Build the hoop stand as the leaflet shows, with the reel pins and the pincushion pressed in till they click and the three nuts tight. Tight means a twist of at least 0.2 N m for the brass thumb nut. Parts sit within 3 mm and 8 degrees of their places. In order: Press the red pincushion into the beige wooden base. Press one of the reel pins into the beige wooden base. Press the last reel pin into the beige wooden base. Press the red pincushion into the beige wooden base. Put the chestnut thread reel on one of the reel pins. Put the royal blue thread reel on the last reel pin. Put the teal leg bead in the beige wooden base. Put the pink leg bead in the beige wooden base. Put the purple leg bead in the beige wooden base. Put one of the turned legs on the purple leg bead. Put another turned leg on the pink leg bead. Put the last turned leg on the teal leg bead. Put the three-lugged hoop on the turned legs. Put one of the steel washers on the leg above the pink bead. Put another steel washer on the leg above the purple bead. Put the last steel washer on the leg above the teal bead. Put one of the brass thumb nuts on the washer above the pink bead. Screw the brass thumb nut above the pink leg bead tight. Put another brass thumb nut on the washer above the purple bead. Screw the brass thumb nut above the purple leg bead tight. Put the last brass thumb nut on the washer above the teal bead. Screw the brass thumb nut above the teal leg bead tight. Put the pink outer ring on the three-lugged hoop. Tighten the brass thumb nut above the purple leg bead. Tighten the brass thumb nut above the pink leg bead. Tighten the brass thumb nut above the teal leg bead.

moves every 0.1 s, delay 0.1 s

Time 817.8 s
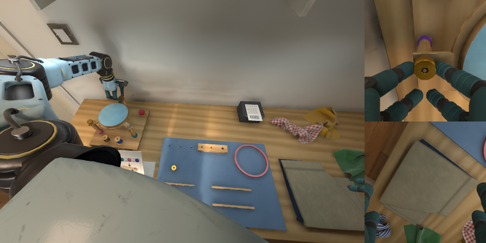C557 R635605250500600500449500586112t519434631i519566631m481566631r481434631e614546176 L409641383493600501476499403019t519517632i519481631m481491631r481509631e403554315 E529557

L503502505501543500500t500497499i500504499m500502499r500498499e501498502
L504502504501543500500t500493498i500509497m500506497r500494497
L505502505501543500500t500491497i500513496m500509495r500491495
L505501504500543500500
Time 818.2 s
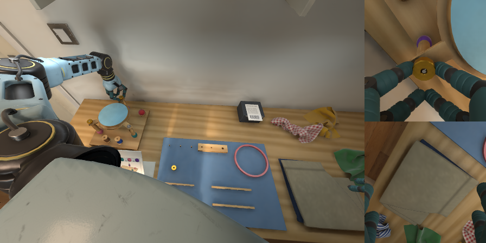C557 R635605250500600500449500586112t519434631i519566631m481566631r481434631e614546176 L410641386494600505429500429016t519515631i519482631m481494631r481506631e403553315 E529557

L506501503500543501500
L506501502500543501500
L506500501501543500500
L506500500501542500500
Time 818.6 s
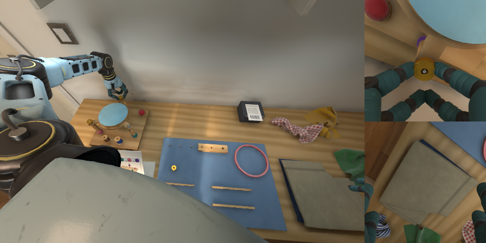C557 R635604250500600500449500586112t519434631i519566631m481566631r481434631e614546176 L412641387497600507403499476014t519514630i519484631m481495630r481504630e404554315 E529557

L505499499501537500500
L504500499500529500500
L502500499500518500500
hold
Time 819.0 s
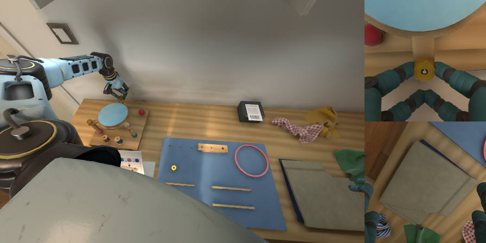C557 R635604250500600500449500586112t519434631i519566631m481566631r481434631e614546176 L414641388501600508403499523013t519514630i519484631m481495629r481504630e403554314 E529557

hold
hold
hold
hold
L500500499500507500500
